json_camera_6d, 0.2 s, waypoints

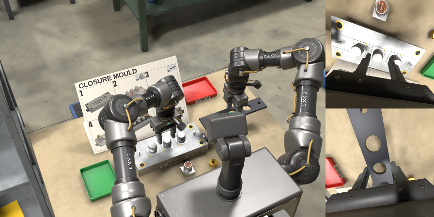R 283 13 1814, 3 69 72, 41 65 -64, 58. L 14 112 1748, 3 69 72, -86 38 -33, 48. Base. Camera 2299, -3 -69 -72
{"right": {"position": [0.283, 0.013, 1.814], "rotation": [0.913, -0.309, 0.265, 0.406, 0.649, -0.643], "gripper": 0.058}, "left": {"position": [0.014, 0.112, 1.748], "rotation": [0.502, 0.614, -0.609, -0.865, 0.378, -0.331], "gripper": 0.048}, "base": [0.000, 0.000, 0.000]}

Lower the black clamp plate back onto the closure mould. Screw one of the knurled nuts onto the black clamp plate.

{"right": {"position": [0.265, 0.017, 1.806], "rotation": [0.913, -0.311, 0.264, 0.407, 0.650, -0.642], "gripper": 0.048}, "left": {"position": [-0.005, 0.127, 1.723], "rotation": [0.776, 0.439, -0.452, -0.630, 0.571, -0.527], "gripper": 0.048}, "base": [0.000, 0.000, 0.000]}
